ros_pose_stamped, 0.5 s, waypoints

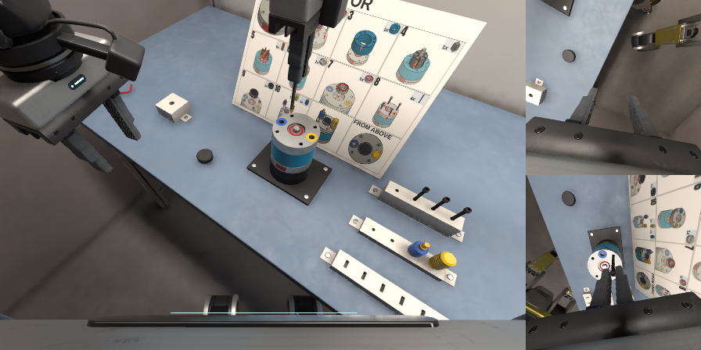R 441 -54 223, 0 0 -100, 86 -51 0, 9. L 313 199 195, 0 0 -100, -93 36 0, 50. Base. Head 0 57. Camera 110 0 441, 54 0 -84, 0 -100 0
right_pose: {position: {x: 0.4415, y: -0.0542, z: 0.2235}, orientation: {x: -0.869, y: -0.495, z: 0.000, w: 0.001}}
right_gripper: {position: 0.0088}
left_pose: {position: {x: 0.3132, y: 0.1990, z: 0.1948}, orientation: {x: 0.565, y: -0.825, z: 0.000, w: 0.001}}
left_gripper: {position: 0.0501}
base: {forward: 0.0000, left: 0.0000, turn_left: 0.000}
head: {pan: 0.000, tilt: 1.000}

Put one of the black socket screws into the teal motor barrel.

right_pose: {position: {x: 0.4397, y: -0.0552, z: 0.2160}, orientation: {x: -0.869, y: -0.495, z: 0.000, w: 0.001}}
right_gripper: {position: 0.0005}
left_pose: {position: {x: 0.3133, y: 0.1987, z: 0.1948}, orientation: {x: 0.565, y: -0.825, z: 0.000, w: 0.001}}
base: {forward: 0.0001, left: 0.0000, turn_left: 0.000}
head: {pan: 0.000, tilt: 0.998}
